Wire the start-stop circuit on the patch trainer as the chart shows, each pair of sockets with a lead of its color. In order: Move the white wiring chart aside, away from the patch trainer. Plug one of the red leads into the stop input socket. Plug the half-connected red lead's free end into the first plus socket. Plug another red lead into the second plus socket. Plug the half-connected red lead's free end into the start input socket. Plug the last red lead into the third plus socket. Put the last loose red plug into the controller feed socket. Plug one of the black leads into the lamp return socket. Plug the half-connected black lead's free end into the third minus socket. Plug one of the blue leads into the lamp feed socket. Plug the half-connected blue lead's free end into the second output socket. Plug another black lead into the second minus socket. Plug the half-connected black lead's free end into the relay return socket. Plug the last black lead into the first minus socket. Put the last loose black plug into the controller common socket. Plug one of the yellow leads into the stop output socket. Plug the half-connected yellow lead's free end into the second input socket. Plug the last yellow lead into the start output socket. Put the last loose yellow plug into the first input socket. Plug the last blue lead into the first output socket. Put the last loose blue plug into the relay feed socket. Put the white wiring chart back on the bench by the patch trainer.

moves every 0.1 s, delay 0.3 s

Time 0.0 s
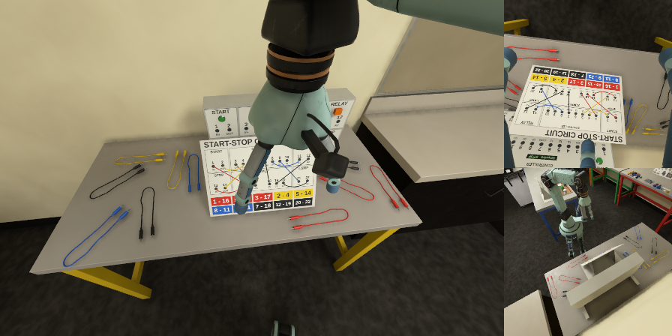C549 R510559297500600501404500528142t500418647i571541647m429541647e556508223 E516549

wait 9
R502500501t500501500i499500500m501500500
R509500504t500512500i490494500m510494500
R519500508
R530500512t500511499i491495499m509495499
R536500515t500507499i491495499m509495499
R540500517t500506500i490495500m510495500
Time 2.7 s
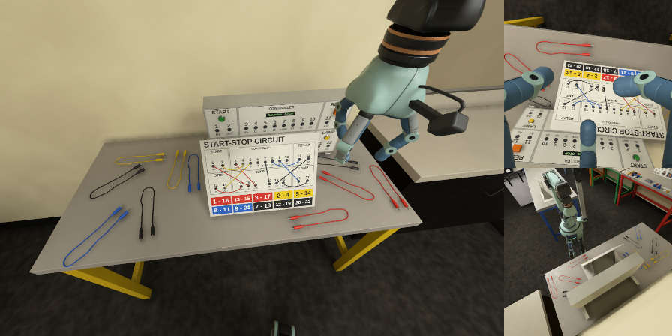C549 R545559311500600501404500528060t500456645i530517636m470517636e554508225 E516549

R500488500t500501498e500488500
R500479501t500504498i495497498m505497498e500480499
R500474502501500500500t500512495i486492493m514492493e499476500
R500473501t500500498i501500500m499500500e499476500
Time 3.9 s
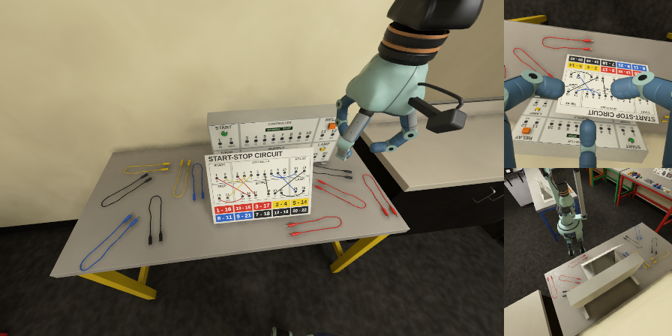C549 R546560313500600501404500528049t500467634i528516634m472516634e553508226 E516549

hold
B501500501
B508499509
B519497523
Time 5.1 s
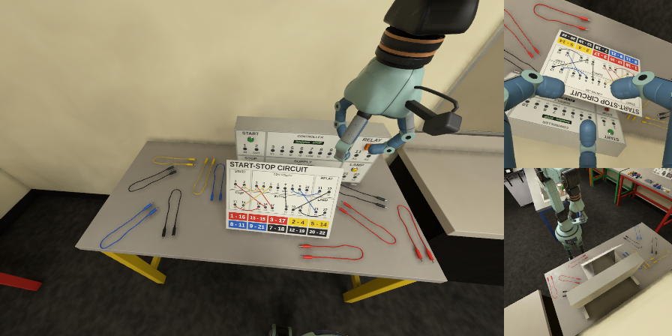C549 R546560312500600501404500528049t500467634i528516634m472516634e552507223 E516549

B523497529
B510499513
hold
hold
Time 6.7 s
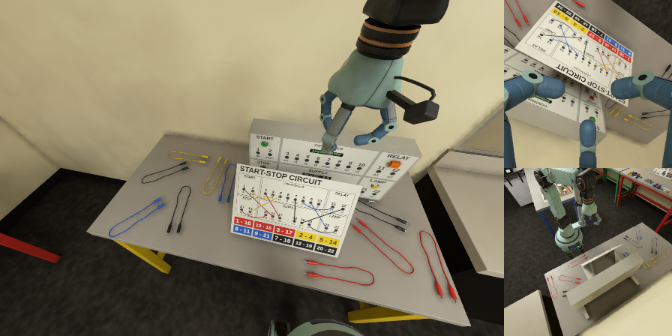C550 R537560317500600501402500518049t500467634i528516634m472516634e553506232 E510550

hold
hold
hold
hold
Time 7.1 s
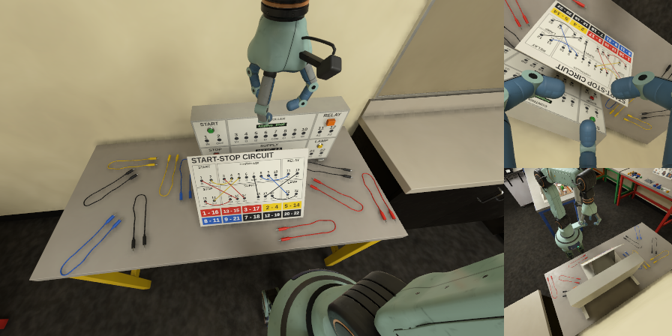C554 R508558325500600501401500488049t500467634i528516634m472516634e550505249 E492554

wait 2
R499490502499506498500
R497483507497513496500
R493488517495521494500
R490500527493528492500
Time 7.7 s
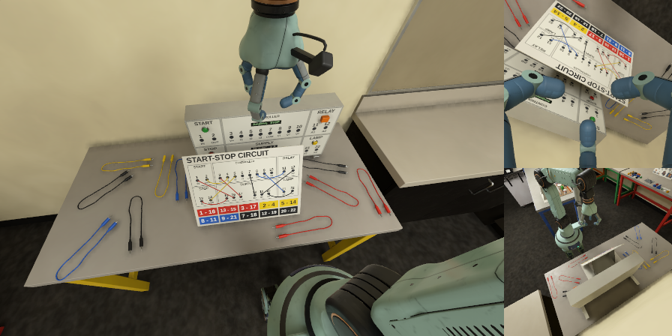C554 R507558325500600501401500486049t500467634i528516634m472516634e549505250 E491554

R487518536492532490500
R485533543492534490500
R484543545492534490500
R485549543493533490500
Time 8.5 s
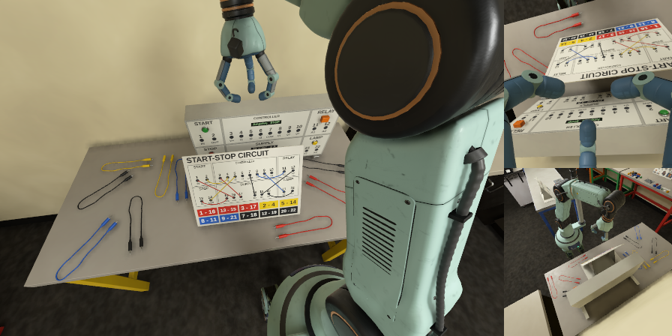C554 R498570349514596475423526558049t500467634i528516634m472516634e529519288 E491554

R492559517494528492500
R495554508495524493500
R497541499497518495500
R499528494498512497500
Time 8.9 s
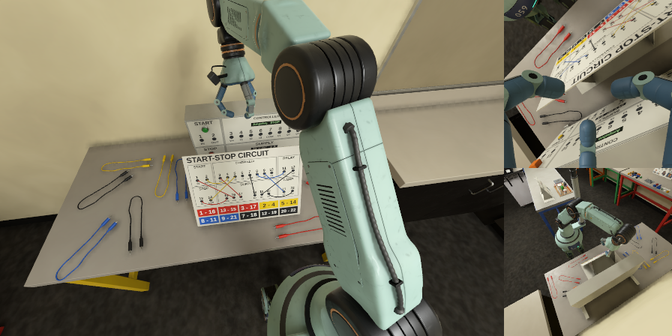C554 R493596363512591459461542582049t500467634i528516634m472516634e521538309 E491554

R501513495499506499500
hold
R500500500
hold
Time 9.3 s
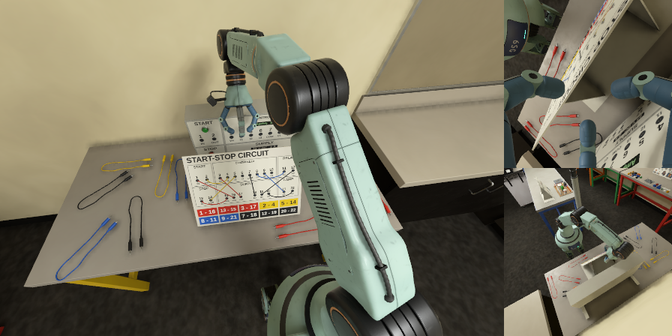C554 R491614364507587451489550586049t500467634i528516634m472516634e520546315 E491554

R499503498t500505498i496498499m504498499
R500516491
R500529484
R500531482i496498500m504498500
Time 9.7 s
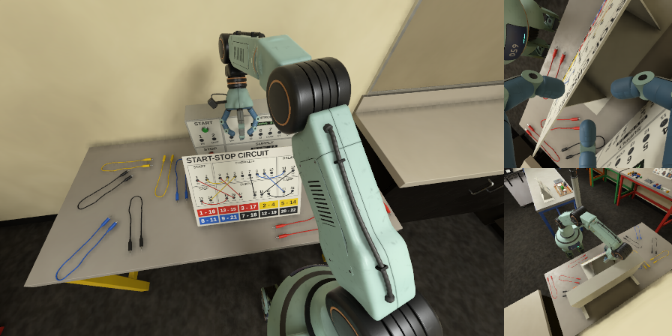C554 R491615363506587451490550586049t500467634i528516634m472516634e521546315 E491554

R501527484501501501500
R501521488t500503500i499500500m501500500
R501516491t500505499i498499498m502499498
R501509495t500500501i499500499m501499499
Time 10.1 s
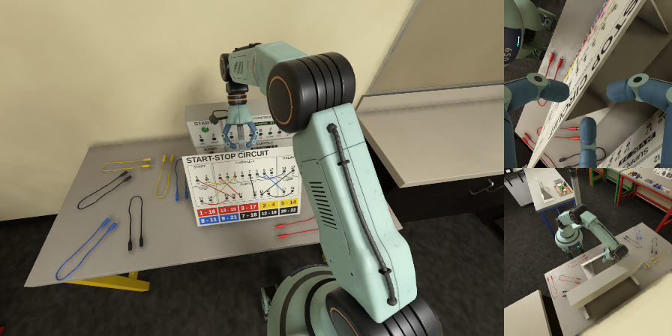C554 R491627357506587451490550586039t500472632i524514633m476514633e520543313 E491554

Rt500500501
Ri500500501m499500501
Rt500505500i497498501m503498501
hold
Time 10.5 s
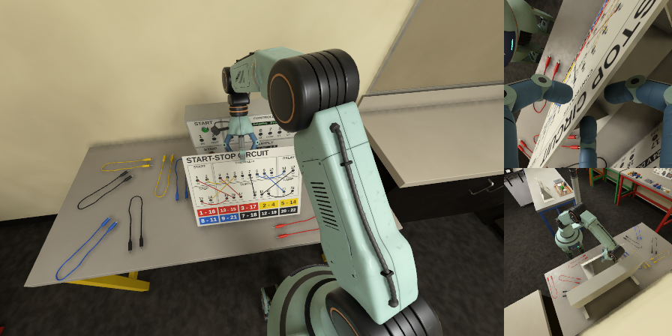C554 R491633353505587451490549587035t500475632i522513632m478513632e521542312 E491554

Rt500505499i496497500m504498500
Rt500504500i496497500m505497500
Rt500503500i496497500
Rt500503500i496498500m504498500
Rt500503500i495498500m505497500
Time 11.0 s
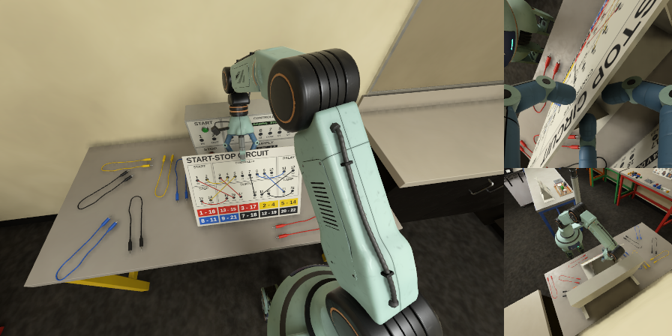C554 R491633353505587451490549587027t500479633i519511633m481511633e521541312 E491554

Rt500504500i495498500
Rt500504500i495497500m505497500
Rt500499500i496497500m505497500
Ri495497500m505497500
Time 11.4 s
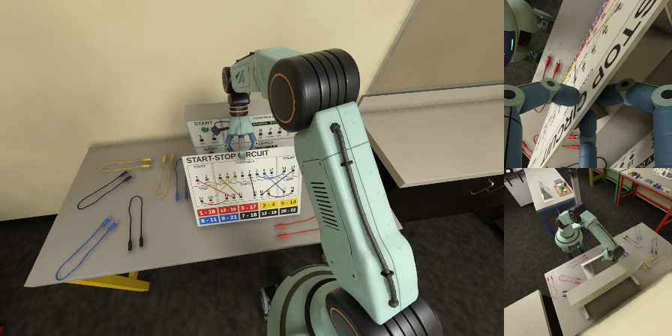C554 R491633353505587451490549587018t500483633i515508633m486508633e521541312 E491554

Ri495497500m505497500
Ri495497500m505497500
Rt500503499i498499498m503499498
Rt500509496i491495492m510495492
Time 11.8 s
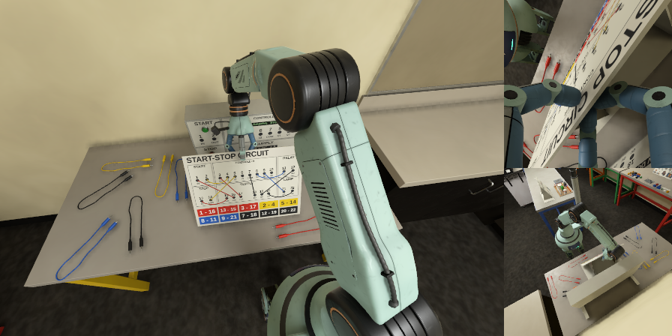C554 R491633353505587451490549587009t500483633i509505633m491505633e521541312 E491554

Rt500506500i497499499m503499499
Rt500505497i491496494m509496494
Rt500510492i483491485m517492485
Rt500515487i477488476m523488476
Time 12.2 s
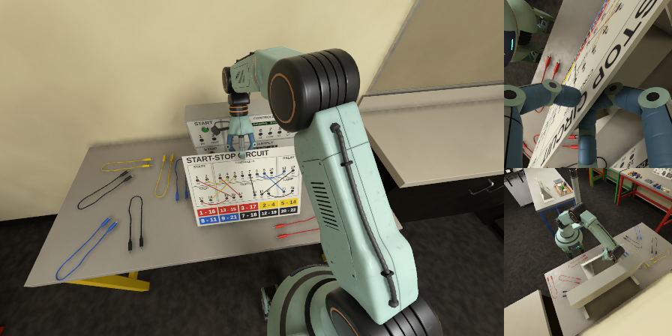C554 R491633353505587451490549587003t500485632i507503633m494502633e521541312 E491554

hold
Rt500516489i477488478m523488477
hold
hold
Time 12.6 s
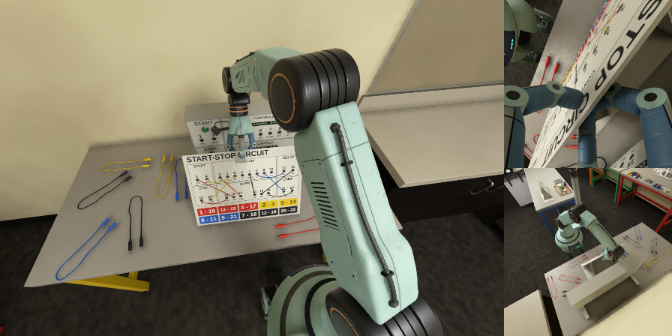C554 R491633353505587451490549587000t500487632i505502632m495502632e521541312 E491554

Rt500515488i478488477
hold
R500500498
R501495492
R502490484
R502487480
R502485479
R502483481
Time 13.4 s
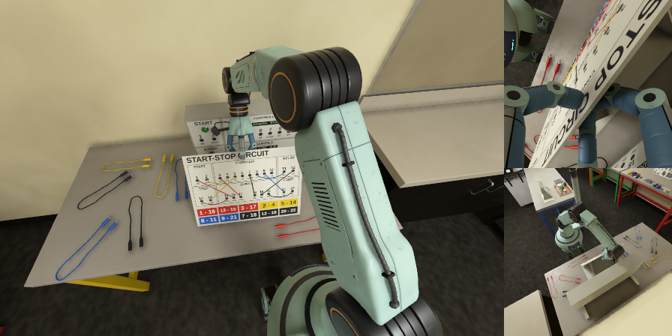C554 R492632352505587451490549587000t500487632i505502633m495502633e521540311 E491554

R502481484
R501478489
R501476494
R500475498
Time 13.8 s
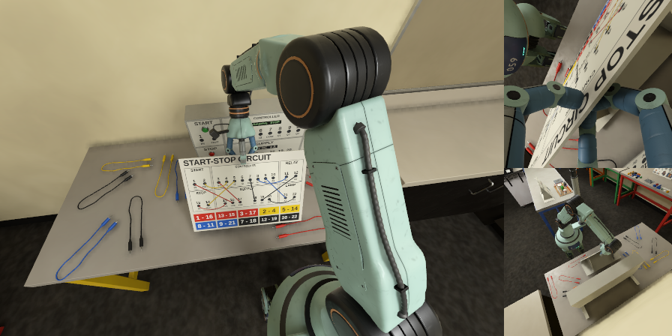C554 R492626344505587452490548587000t500487632i505502633m495502633e523532304 E491554

R500478500
R500486500
hold
R500499500
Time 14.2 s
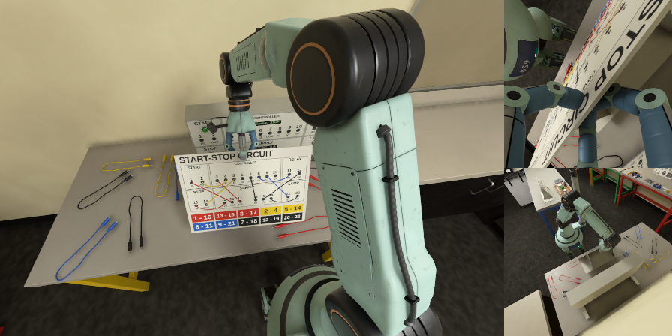C554 R493616340505587452490548587000t500487632i505502633m495502633e525527299 E491554

hold
hold
R500499500499500500500 B500497500
B500492499
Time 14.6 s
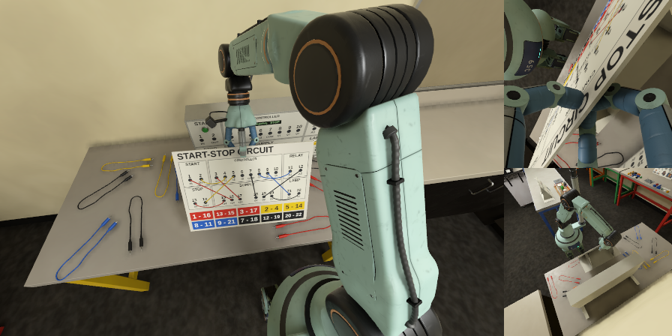C554 R493613340505587452490549587000t500487632i505502633m495502633e525526298 E491554

B500487499
B500482499
B500477499
B499472499
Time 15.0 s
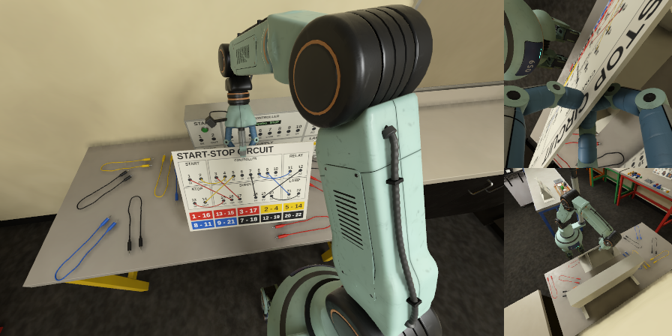C554 R493613340505587451490549587000t500487632i505502633m495502633e526526298 E491554

B499468499
B500466499
B500465499
B500465498
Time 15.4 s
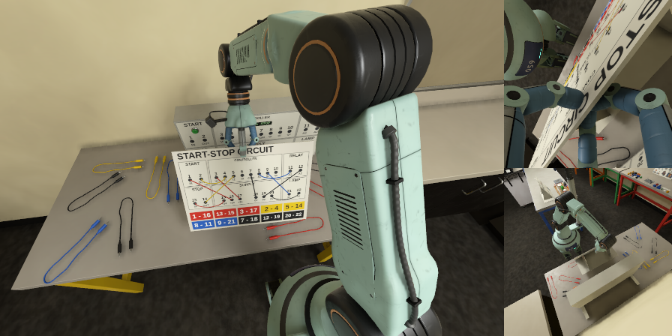C554 R493613340505587451490549587000t500487632i505502633m495502633e526526298 E491554

B500464498
B500464499
B500466499
B500468499
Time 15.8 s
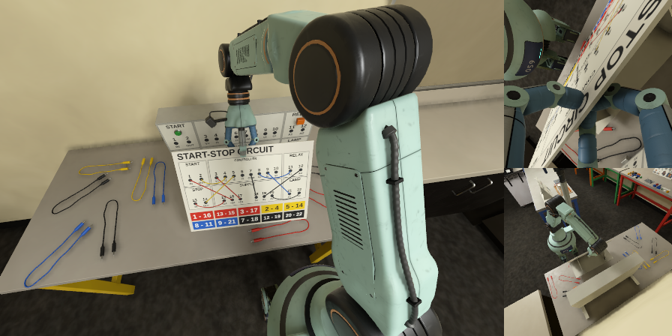C554 R493613340505587451490549587000t500487632i505502633m495502633e525526298 E491554

B500472499
B500475499
B499480499
B499485499
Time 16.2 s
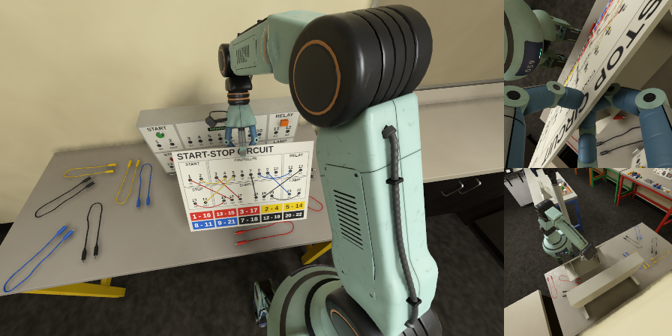C554 R493613340505587451490549587000t500487632i505502633m495502633e525526298 E491554

B500490499
hold
hold
R499500500
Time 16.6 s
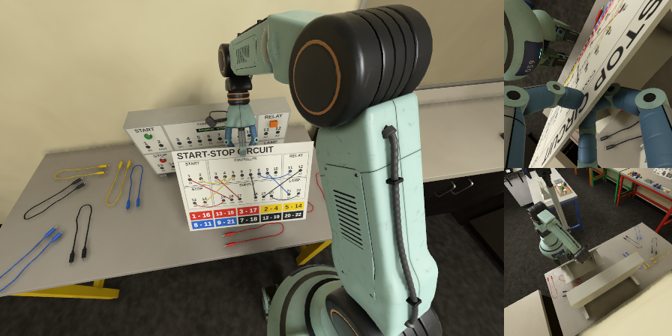C554 R493613340504587451490549587000t500487632i505502633m495502633e525526298 E491554

hold
hold
hold
hold
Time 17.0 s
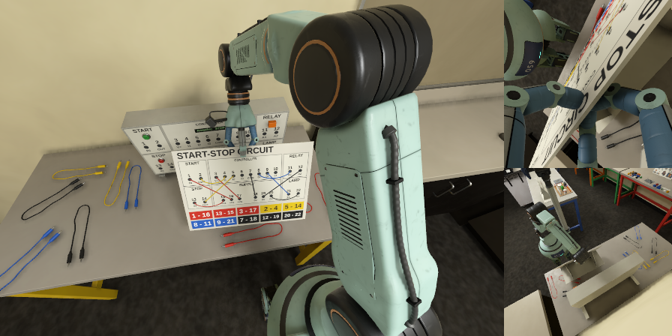C554 R493613340505587451490549587000t500487632i505502633m495502633e526526298 E491554

hold
R513498502
R527497504
R539496506
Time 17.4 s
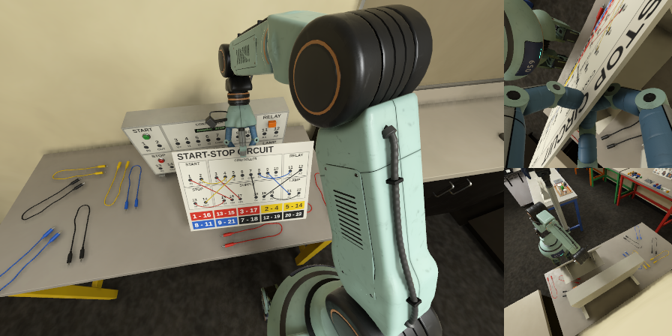C554 R493613340505587451490549587000t500487632i505502633m495502633e525526298 E491554

R546494506
R549491506
R549489506
R548486506499499499500
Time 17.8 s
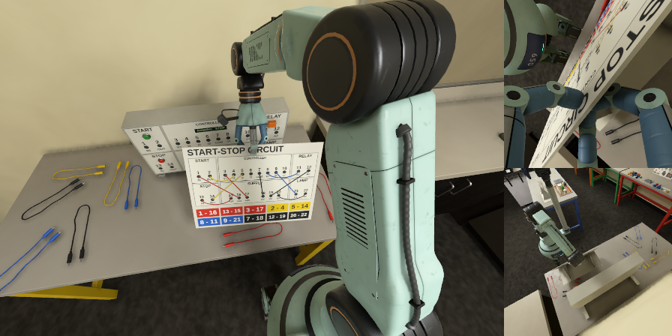C554 R503612342504587451490549587000t500487632i505502633m495502633e530525298 E491554

R549485506
R548484507
R548483508
R548483510
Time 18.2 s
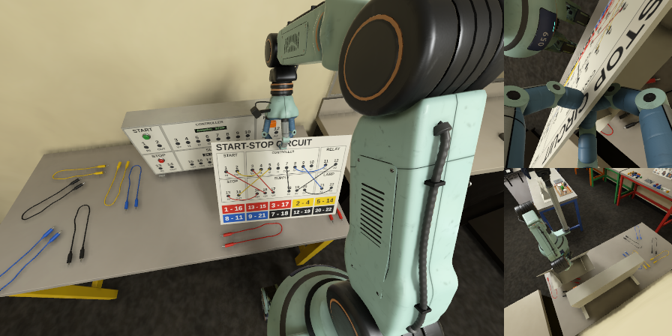C554 R524608344504587451490549586000t500487632i505502633m495502633e539521296 E491554

R547484510
R547487512500499499500
R548490514500498499500
R547495516499494499500
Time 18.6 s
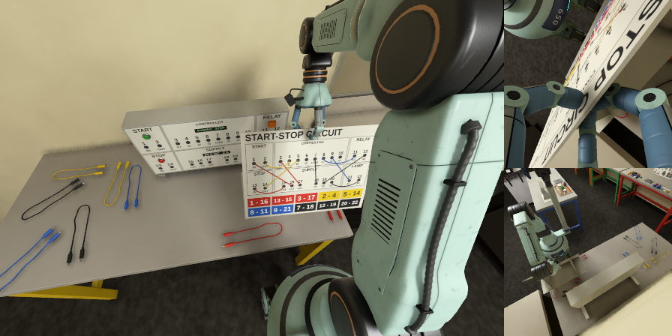C554 R545601348505587451490549586000t500487632i505502633m495502633e546520296 E491554

R546498518500489499500
R544499518500482499500
R539500518500476499500
R533500517500473499500
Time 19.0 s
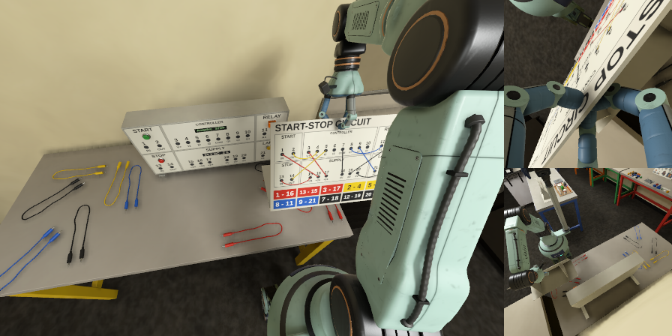C554 R565597353507587451487549586000t500487632i505502633m495502633e553523300 E491554

R529500516500472499500
R526499515500471499500
R525499516500471500500
R523499516500472500500
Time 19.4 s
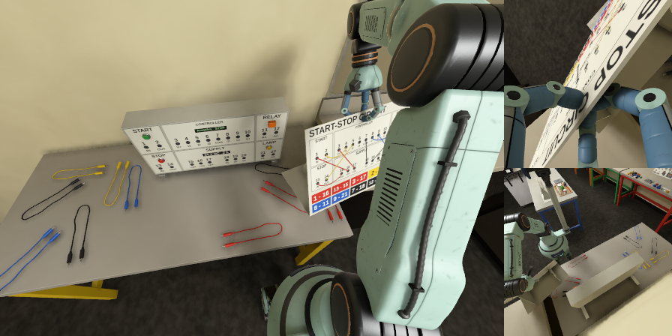C554 R584597361522587456460549578000t500487632i505502633m495502633e557527304 E491554

R524500517501472499500
R525500518501472499500
R526499520500471499500
R528499522500471499500
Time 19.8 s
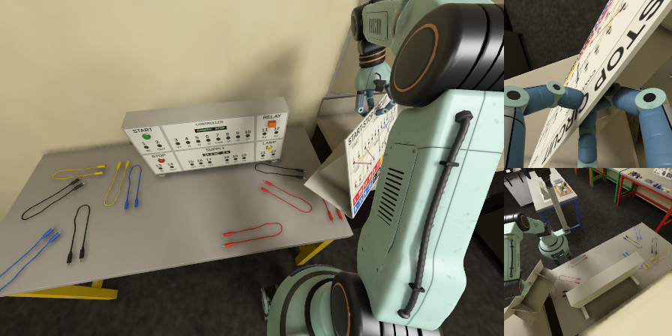C554 R595597368537587468432549554000t500487632i505502633m495502633e558527303 E491554

R531499525501472500500
R534499528501473500500
R537499530501475499500
R538500531501479499500
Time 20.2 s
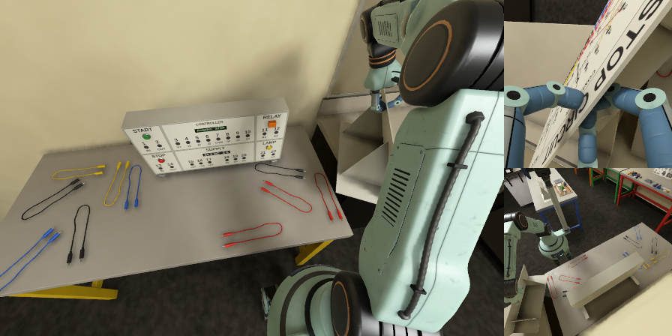C554 R608597377547587486416549522000t500487632i505502633m495502633e560526302 E491554

R537502530501484499500
R532508526501489499500
R525514520501493499500
R515518512
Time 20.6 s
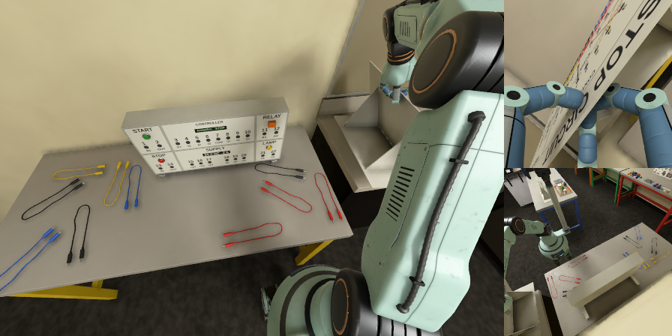C554 R624597389548588503413548491000t500487632i505502633m495502633e567530305 E491554

R505520506
R497519502
R492517500501499499500
R488514498
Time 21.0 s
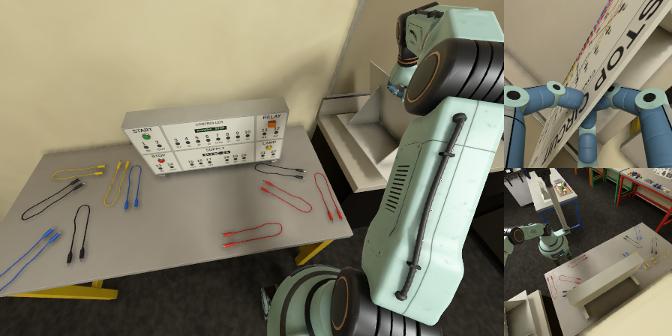C554 R635602398548588509414548482000t500487632i505502633m495502633e573538311 E491554

R485512497
R482511496
R482509496
R483508496
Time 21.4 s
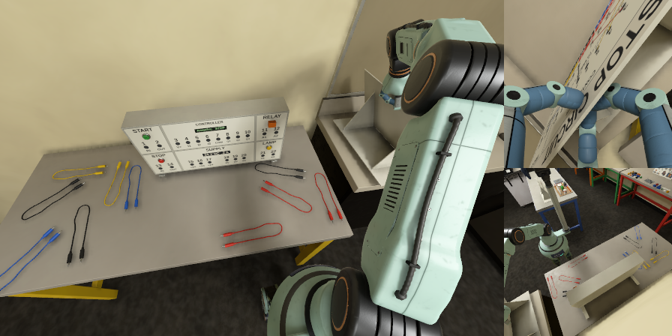C554 R632610398548587510415549481000t500487632i505502633m495502633e572538312 E491554

R485508496
R491505498
hold
hold
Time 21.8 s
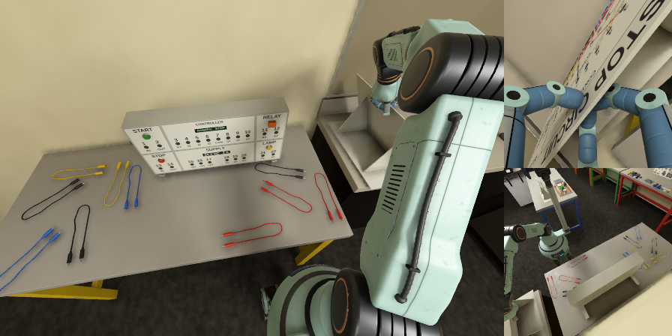C554 R625615396548587510415549481000t500487632i505502633m495502633e569536311 E491554

R500501500t500512491i482490483m518490483
Rt500504497i493496495m507496495
Rt500499500i501500500m499500500
Rt500497500i503502500m497502500
Rt500495500i504503500m496503500
Rt500484500i514509500m485510499
hold
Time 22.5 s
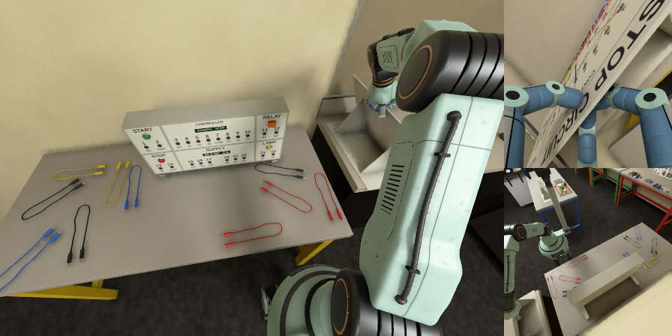C554 R623616396548587510415549482001t500486632i506502633m494502633e568535311 E491554

Rt500494501m489507500
Rt500503500i505503500
Rm499501500
hold
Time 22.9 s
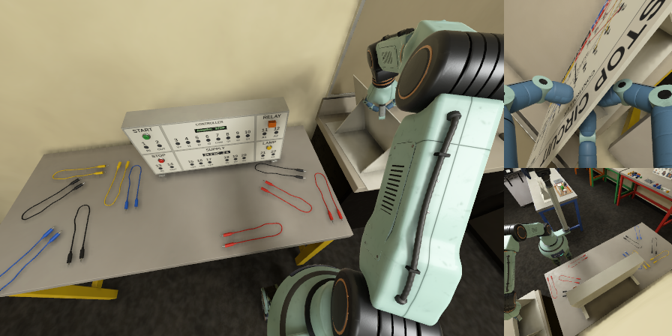C554 R623616396548587510415549481027t500473632i516509633m483509633e568535311 E491554

R499499500
R499498499
R497495499
R496492499
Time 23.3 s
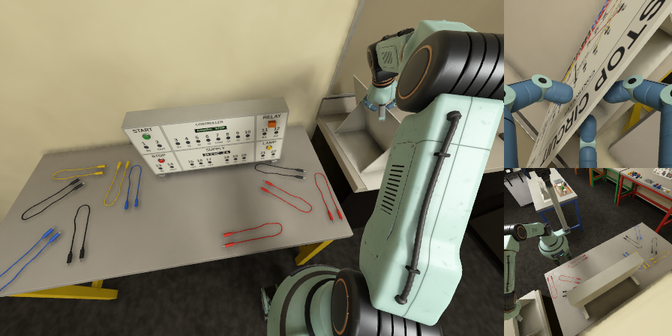C554 R623616396548587510415549481032t500476632i521512633m479512633e568535311 E491554

R493488499
R491484498
R488478497
R486475497500501500500t500504500i496498500m504498500
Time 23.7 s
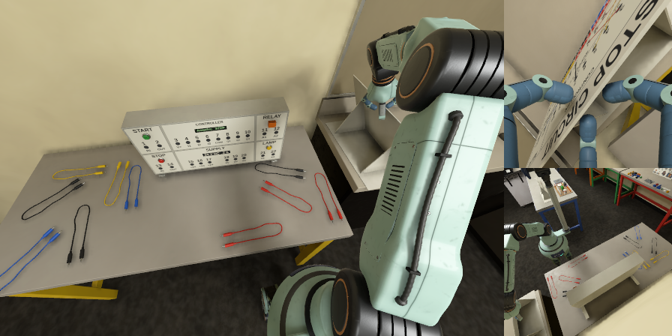C554 R622614396548587510415549481032t500476632i521512633m479512633e567534310 E491554

R487475496501505502500t500504499i493497497m506496497
R488478495501510504500t500503500i497499500m503498500
R486484490501516508500t500505497i492496495m507496495
R482491483501523511500t500501501i501500501m499500501
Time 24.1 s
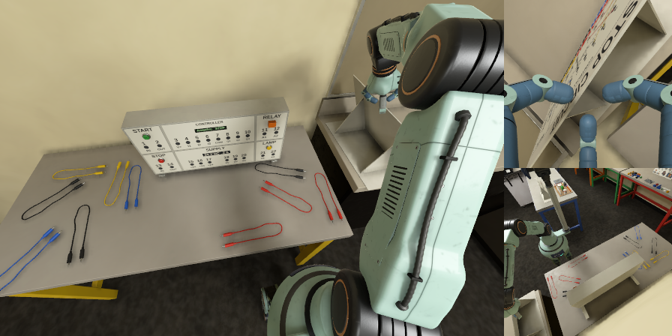C554 R617605394548587510415549482031t500477632i521511633m480512633e564530307 E491554

R480503477501528513500t500503498i494496497m506497497
R479516473501531514500t500498502i503502503m497502503
R479529471501533515500i503502502
R479537469502533515500
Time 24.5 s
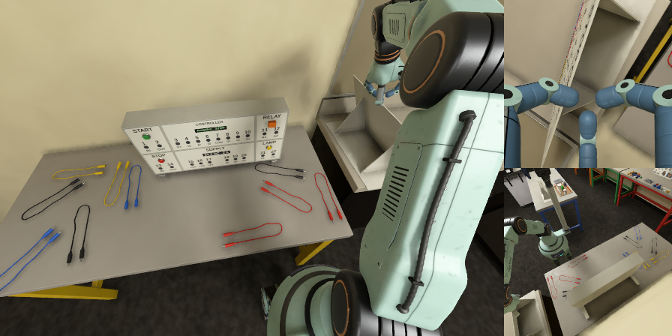C554 R610598390540592502409540504018t500482631i514508630m486508630e563529305 E491554

R479544467502532515500
R478547464501532515500
R477547463501530514500
R476546463502528513500
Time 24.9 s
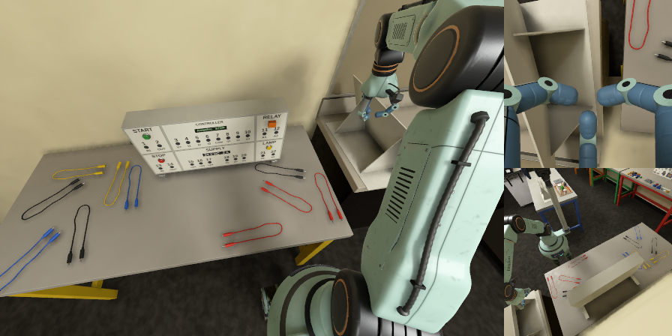C554 R600609377518598491414520547022t500480632i516510632m484510632e564527302 E491554

R477540466502523511500
R479532470501519509500
R484523477500513507500
R490515485500508504500
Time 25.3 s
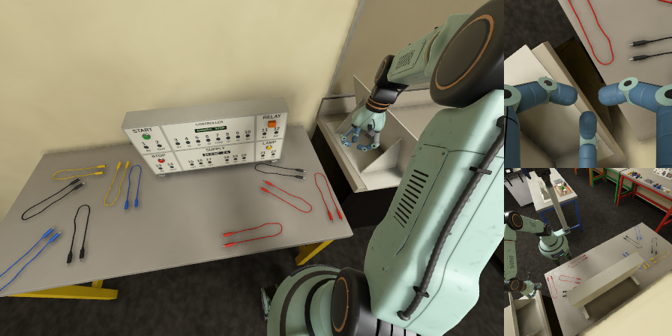C554 R589630361494599491441504581024t500480633i517510633m483510633e566523297 E491554

R495508492500504502500
hold
hold
hold
